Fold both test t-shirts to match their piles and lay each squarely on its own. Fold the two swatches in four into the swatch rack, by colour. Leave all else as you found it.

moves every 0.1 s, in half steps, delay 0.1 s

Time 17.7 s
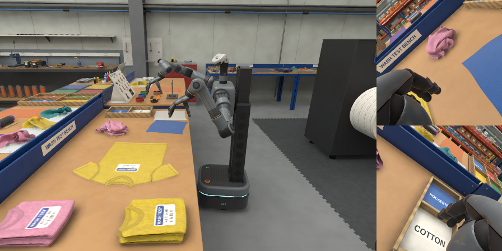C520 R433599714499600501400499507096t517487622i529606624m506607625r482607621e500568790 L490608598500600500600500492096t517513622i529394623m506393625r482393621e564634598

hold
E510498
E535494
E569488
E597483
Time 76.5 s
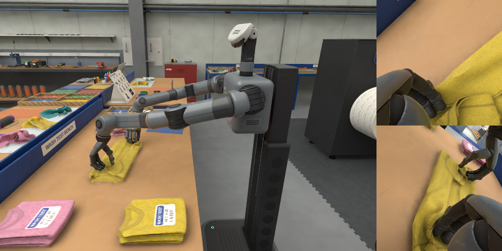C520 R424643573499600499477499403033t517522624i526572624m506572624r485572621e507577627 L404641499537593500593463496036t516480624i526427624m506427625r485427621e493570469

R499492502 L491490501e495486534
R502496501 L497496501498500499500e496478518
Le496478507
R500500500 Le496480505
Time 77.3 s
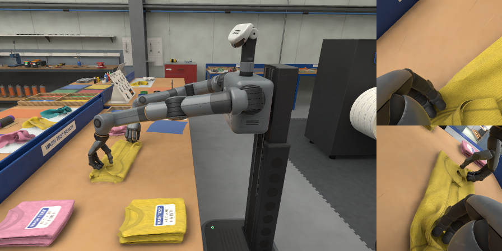C520 R424641573499600499477499403033t517522624i526572624m506572624r485572621e507576628 L403640499537593499593463497036t516480624i526426624m506427625r485426621e492564477

R502494501t500499500i500501501m500501501r500501500 L496492507502502501500t500501500m500499500e505504518
R502488501 L492484504502500501500e505522516
R499482502i500501500m500501500 L494486498e507522504
R499478502t500499500r500501500 L494480492497500501500t500501500i500499500m500499500r500499500e498506493
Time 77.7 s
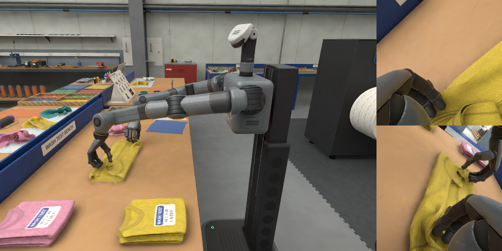C520 R424640573499600499477499403035t517521624i526573625m506573625r485573621e508576628 L402638500537593500593463496037t516480624i526426624m506426625r485426621e492565481

R502472501500502500500 L490472497499502504500e496490480
R502468501500504500500t500498500i500502500m500501500r500502500 L490466497502506507500t500501500i500499500m500499500r500499500
R504468501500508500500r500501500 L499464491503512511500
R503468499500510500500i500501500m500501500 L505466485503516516500
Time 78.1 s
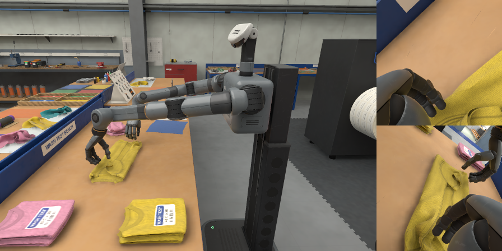C520 R424634574499600499475499403036t517520624i526573625m506573625r485574621e508573630 L400632500535594499594465494039t516481624i526425625m506425625r485425621e492563475

R503468497500510500500t500499500i500501500m500502500r500501500 L511464478505518518500r500499500
R505462497500512500500 L512456468506522521500
R506460500500514500500t500498500i500501500r500502500 L513454460505526523500t500501500i500499500m500499500
R507462498500516500500i500501500r500501500 L515462454505526523500
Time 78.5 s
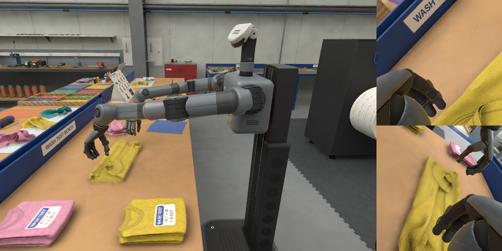C520 R425627574499600499468499405039t517519624i526575625m506575625r485575621e510570633 L401624494521598497596479480039t516481624i526425625m506425625r485424621e494556451

R510466495500520500500e517474520 L517470449505526518500
R518470491500526500500e522470524 L514478444505528510500e533486439
R526474485500530500500 L516482438504532506500
R535478476500532500500 L520482433504532506500
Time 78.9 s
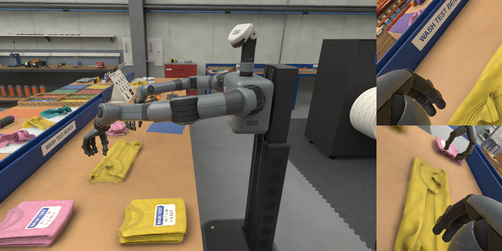C520 R427619573499600500453499412041t516518624i526576625m506576625r485576621e514565637 L404617483506600498592493461041t516482624i526424625m506424625r485424621e501553434

R544480468500532500500 L523486423504532506500
R552482462500530500500 L524490415505530504500
R551486460498528499500 L523494417503528503500
R542492468498522499500 L518496432501522503500
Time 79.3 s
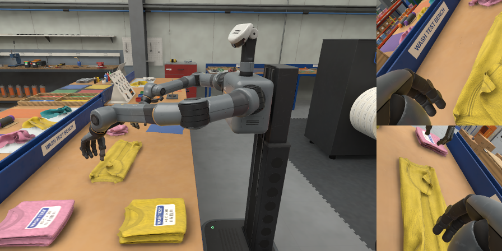C520 R436615566499600500434499425041t516518624i526576625m506576625r485576621e520560642 L408614467501600500580499440041t516482624i526424625m506424625r485424621e509553423

R528496480501514498500 L512498456501514503500
R513500494501508498500 L506500481500508500500
R503500499 L501500496
hold
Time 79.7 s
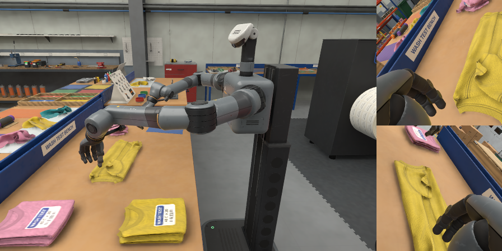C520 R442614561499600500425499434041t516518624i526576625m506576625r485576621e522560643 L411614457499600501572501430041t516482624i526424625m506424625r485424621e512554419

hold
B503500498
B514500490
B529499478
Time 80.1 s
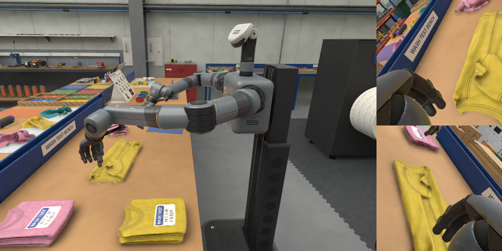C520 R442614561499600500425499434041t516518624i526576625m506576625r485576621e522560643 L410613457500600500572501430041t516482624i526424625m506424625r485424621e512554419

R491506503 L491506503 B541499467
L488510507501500498500 B549498463
B549498464
B543499468
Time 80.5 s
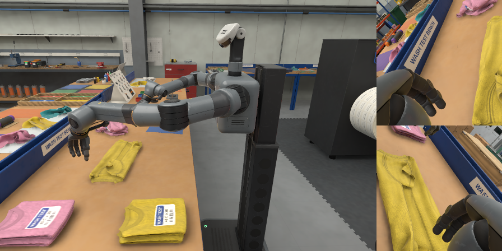C520 R429614573499600500420499440041t516518624i526576625m506576625r485576621e516560648 L389614472500600501566501425041t516482624i526424625m506424625r485424621e487554426

B531499478
L509492496 B517500489
L507494493
L507494495
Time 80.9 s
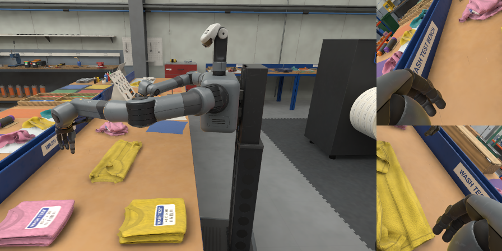C520 R418614585500600500415500447041t516518624i526576625m506576625r485576621e511560652 L370614487500600501560500420041t516482624i526424625m506424625r485424621e465554433

R505496497
hold
hold
hold
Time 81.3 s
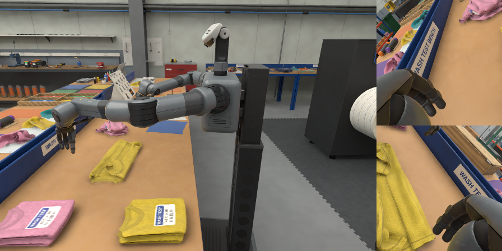C520 R419613583499600500416499446041t516518624i526576625m506576625r485576621e511560652 L372613485500600501560501420041t516482624i526424625m506424625r485424621e466554432

hold
hold
hold
R502500476500498500500 L504500499500502500500
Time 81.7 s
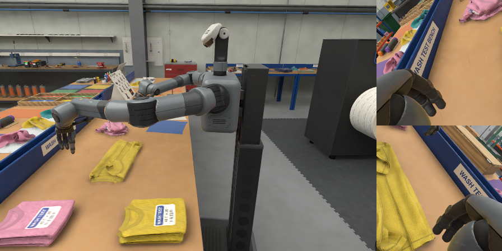C520 R419614584499600500416499446041t516518624i526576625m506576625r485576621e511560652 L371613485500600501560501420041t516482624i526424625m506424625r485424621e466554433

R504500450500494500500t500501500i500499500 L511500496500504500500i500501500m500501500
R509498420500490500500 L518500489500506500500
R512494399500488500500r500499500 L522502487500510500500t501499500r500501500
R511496390500486500500m500499500 L523502485500510500500
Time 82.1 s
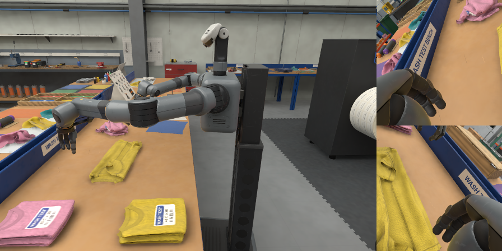C520 R420614574499600500418499443041t517518624i526575625m506576625r485576621e506563650 L374613485500600501558501419041t516482624i526425625m506425625r485424621e467554431

R508500396500486500500t500501500 L522504487500510500500t500498500
R508502398500486500500r500499500 L522504489500510500500t500499500i500501500m500501500
R510502400500486502500e443518450 L522504489500510498500i500499500r500501500
R509502404500486502500i500499500m500499500 L520504489500510498500i500501500
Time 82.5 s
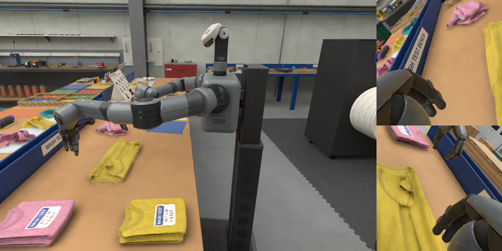C520 R422613548500600500425500434039t517519624i526575625m506575625r485575621e490571638 L379614482499600501551501414039t517481624i526425625m506425625r485425621e471554426

R509504408500486500500t500501500m500499500r500499500 L520504489500510500500t500499500i500499500r500501500
R510504414500486500500i500499500 L520506491500510500500i500502500m500501500
R509504418500486500500 L518508491500508500500r500501500
R508504422498488502500t500501500i500499500m500499500 L517508493500510500500
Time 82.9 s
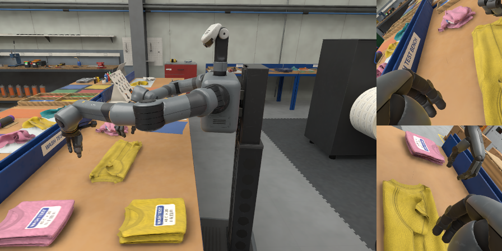C520 R424614531500600501432500427038t517520624i526574625m506574625r485574621e482573629 L383615479500600501545501411038t517480624i526425625m506426625r485426621e473555425

R508506422498488502500m500499500r500499500 L519508493500510500500t500499500i500501500m500501500r500501500
R508504426500486500500t500505499i500497500m500499500 L517508493500510500500
R507504430500486500500t500501500i500499500 L513510492500510498500i500499500r500501500
R506506434498486502500 L513510492500510498500i500501500
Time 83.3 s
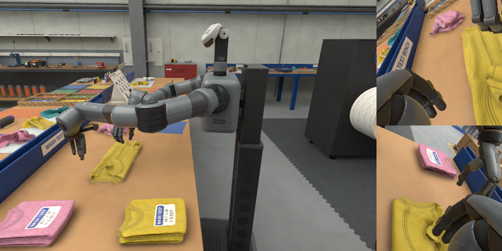C520 R426615514499600501439500421035t517521624i526572625m506573624r485573621e475575617 L386617478499600501538501408036t517480624i526427624m506427625r485427621e475555423

R504506438498486502500t500499500i500499500r500499500e479496452 L513510494500510500500t500499499i500499500
R503504442500486500500i500499500m500499500 L513510496500508500500t500499500i500501500m500501500
R503504444500486500500m500501500r500499500 L513510496500508500500t500499500i500501500r500501500
R502506448500488500500t500501500m500499500 L511510494500510500500t500496500i500502500
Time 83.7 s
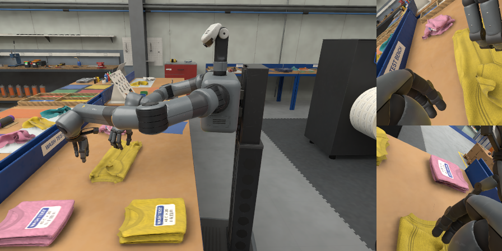C520 R427617500499600500448500414034t517522623i526571625m506572624r485572621e470575606 L389620476500600501532501405035t517479623i526427624m506428625r485428621e476556422

R502508452500488502500t500499500m500500501r500499500 L509510495500510500500t500499500m500501500
R501508456498486502500t500504500i500498500m500499500 L508512499500510500500
R502508462498486500500t500501500i500499500m500498500 L506514499500510500500t499500500i500499500r500501500
R501508468500488500500t500503500i500498500 L506512499498510500500i500501500
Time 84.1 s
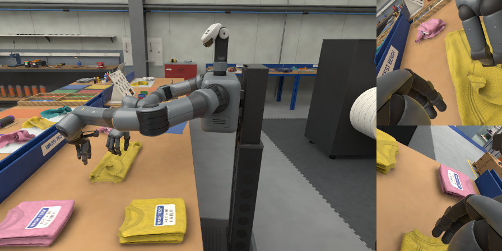C520 R427618489499600500457500410033t517522623i526571625m506572625r485571621e467575596 L391622476500600501524501403031t517477624i526429624m506429624r485428621e476558422

R499508469500488500500t500499500i500499500m500499500r500499500 L504512499498508500500m500501500r500501500
R500512474500490500500t500500501i500501500m500499500 L504514501500506500500t501496499i500502500e497500504
R500518476500492502500t500499500i500499500r500499500 L504518503500506500500t501499500m500501500r500501500
R500526478500492502500t500501500i500501500r500499500 L504522503500506500500t501496500i500501500
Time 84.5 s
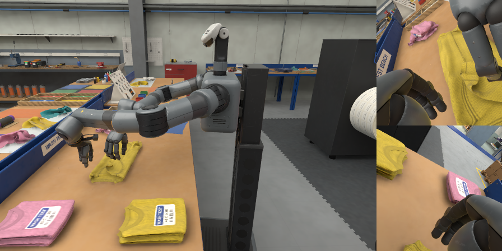C520 R427620482500600500465500406030t517523624i526569625m506570625r485571621e467574589 L392625475500600500518500402029t516476623i526430624m506430624r485430621e475559422

R500534478500492500500t500502500i500499500r500499500 L504526501500504500500t500501500m500501500r500501500
R499540480498492500500t500501500m500499500 L502526500500504500500t500497500i500502500m500501500
R499544482498492500500t500501500r500499500 L502528502500504500500t500501500i500501500m500501500r500501500
R498544486500494500500m500499500 L501528504500506500500t500497500i500501500
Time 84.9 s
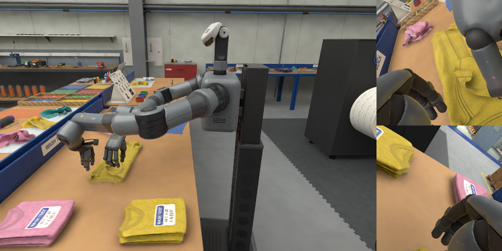C520 R427628477499600500471500404028t517525624i526569625m506570625r485569621e467577584 L393630476500600500515500401026t517474623i526431624m506431624r485431621e474561424

R500542490500494500500t500501500r500499500 L501530504t500501500i500499500
R499536494500494500500i500499500m500499500 L502526502500504500500i500500501m500501500
R498526498500496502500 L500518500i500501500
R500512498 Li500501500
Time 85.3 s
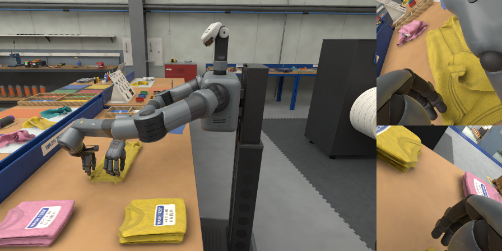C520 R427637475500600500476500403026t517525624i525568625m506569625r485568621e469580579 L393637476500600501511501401025t517473623i526431625m506431624r485431621e473564425

L500502502
hold
hold
R500506502 L500506502
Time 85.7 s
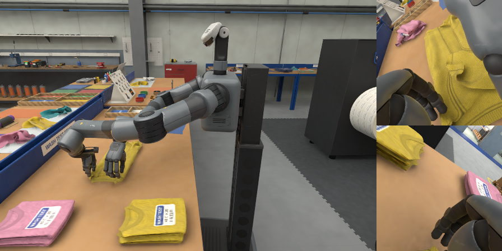C520 R427638475499600500477499403026t517526624i525568625m506568625r486568621e469581579 L393638476500600501511501401025t517474623i525432625m506432624r485431621e473565426

R497510504 L499512504
R497516506 L499520504
R499518506 L497522504
R499520504 L499522504
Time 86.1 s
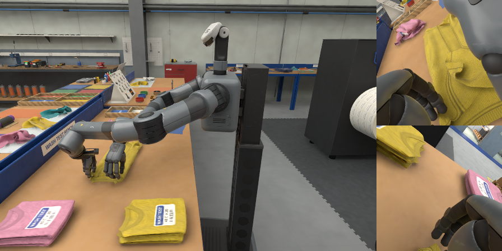C520 R426640475499600500476500403026t517526624i525568625m506568625r486568621e469581579 L393640477500600501511501401025t517474623i525432625m506432624r485431621e472566427

R500518502 L500520502
R500516502 L500516500
R498514500 L500512500e498500502
R498512500 L500510500e496498501
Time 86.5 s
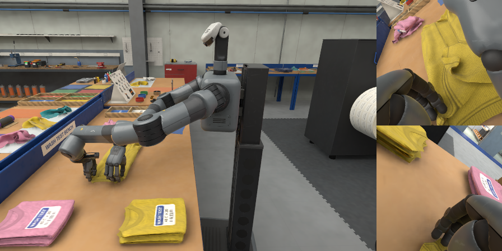C520 R426644476499600500477499403026t517526624i525568625m506568625r486568621e470583579 L392644477500600501511501401025t517474623i525432625m506432624r485431621e472569428

R500508500e498498500 L500510498i500499500
hold
hold
Li500498501
